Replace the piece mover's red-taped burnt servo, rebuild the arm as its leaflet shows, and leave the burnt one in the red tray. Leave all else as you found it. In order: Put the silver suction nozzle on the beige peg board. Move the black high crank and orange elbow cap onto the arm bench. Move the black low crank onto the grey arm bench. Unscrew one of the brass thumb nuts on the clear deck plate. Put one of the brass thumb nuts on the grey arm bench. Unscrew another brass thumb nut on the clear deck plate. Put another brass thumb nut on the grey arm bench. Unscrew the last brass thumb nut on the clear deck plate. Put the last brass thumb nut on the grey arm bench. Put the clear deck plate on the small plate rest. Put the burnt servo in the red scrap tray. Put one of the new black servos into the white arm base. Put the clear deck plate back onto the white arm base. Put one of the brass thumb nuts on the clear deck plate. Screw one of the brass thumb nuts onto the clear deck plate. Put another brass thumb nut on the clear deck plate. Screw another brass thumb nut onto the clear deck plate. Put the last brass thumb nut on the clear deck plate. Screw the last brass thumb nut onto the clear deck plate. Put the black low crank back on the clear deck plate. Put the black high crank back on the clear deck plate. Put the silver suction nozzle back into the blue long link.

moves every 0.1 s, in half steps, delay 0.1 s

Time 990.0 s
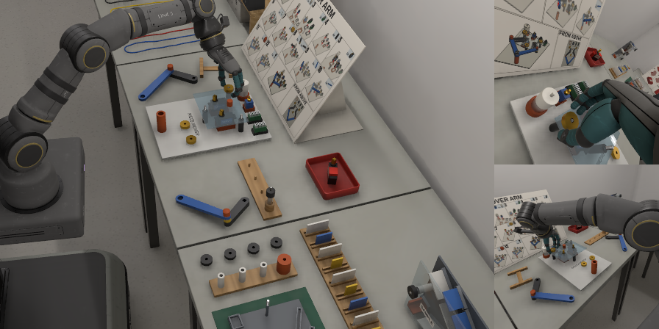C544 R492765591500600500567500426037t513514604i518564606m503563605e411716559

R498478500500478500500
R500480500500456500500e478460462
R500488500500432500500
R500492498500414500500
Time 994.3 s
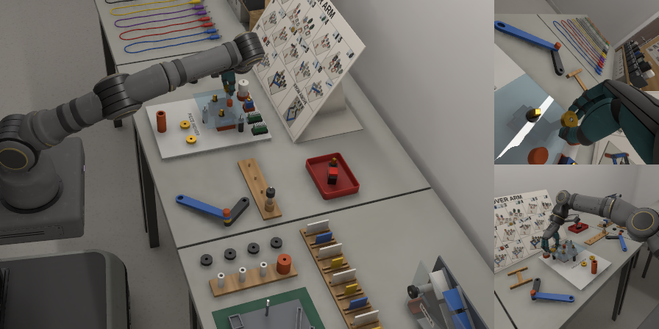C544 R491765592500600500471500596023t512518605i518554605m503553605e431729534

Rt501510498i500494498m500498498
Rt501516496i500490497m500496497
Rt501517495i499489496m501494497
Ri499488497m501493498
R500498498500508500500t502516496i499488496
R500498498500522500500
R500498498500540500500
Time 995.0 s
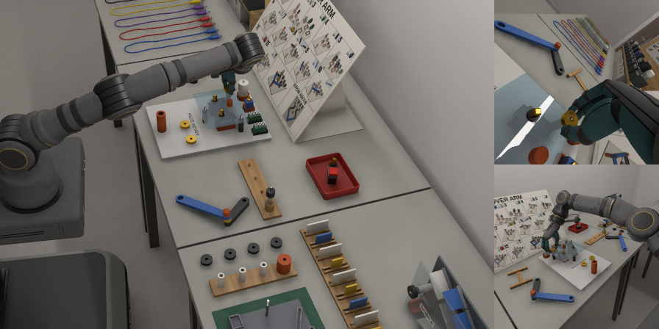C544 R491765592500600500471500596019t512522604i518553605m504552605e431729534

R500498498500556500500
R500498498500564500500e458438454
R500500498500568500500
R500500498500570500500
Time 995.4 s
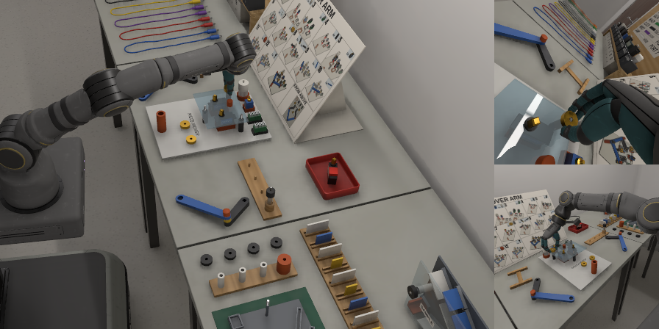C544 R491765592500600500495500600019t511521604i518553605m504551605e427721528

R500498500500570500500t504517495m500495497
R500498500502572500500
R500498498502572500500
R500498498502572500500
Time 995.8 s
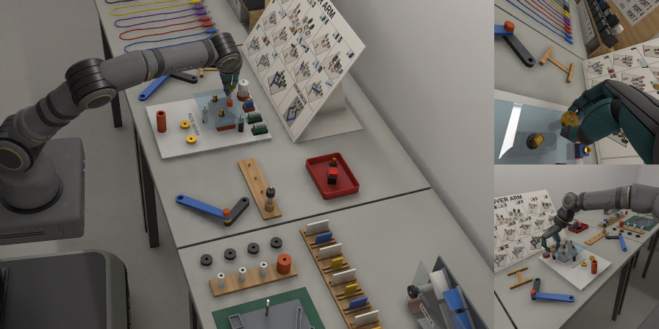C544 R491766592500600500531500595019t512521604i518552605m503551605e420712525

R500496498500570500500
R500498500500570500500
R500498500500570500500
R500498500500572500500
